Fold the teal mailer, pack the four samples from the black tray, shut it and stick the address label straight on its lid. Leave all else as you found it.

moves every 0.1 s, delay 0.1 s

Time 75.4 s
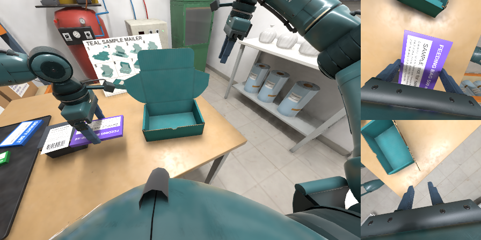C546 R541544371483598502510500599035e586519311 L438579317499600499528499404097e383514268

L560499533501505499500e547492548
L562498533501505499500e551497545
L562498533501504500500e554499540
L561499533501504500500e557502535
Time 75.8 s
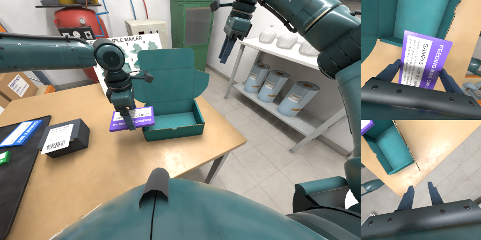C546 R541544371483598502510500599035e586519311 L460579328500600499522499402097e398512282

L561500534501504499500e560506531
L559502532501504499500e560510526
L548504523e550509518
L535504514
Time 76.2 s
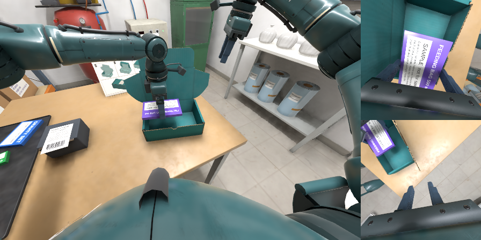C546 R541544371483598502510500599035e586519311 L487579342500600499516499401097e428515297

L517503507
hold
L500500501500500500500
hold
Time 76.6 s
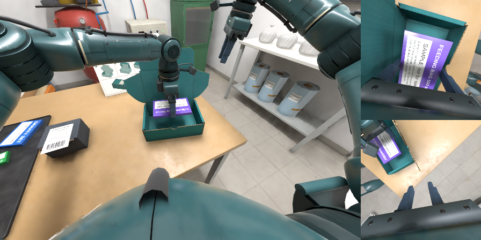C546 R541544371483598502510500599035e586519311 L491580343500600500516500401097e432516298

hold
L500511501
L500522501
L501532501
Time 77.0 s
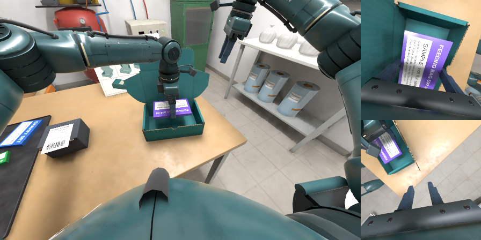C546 R541544371483598502510500599035e586519311 L491583344500600500516500401097e432517299

L501536500e502517504
L501539498e503517504
L500538497e501517503
L500531498e502516503
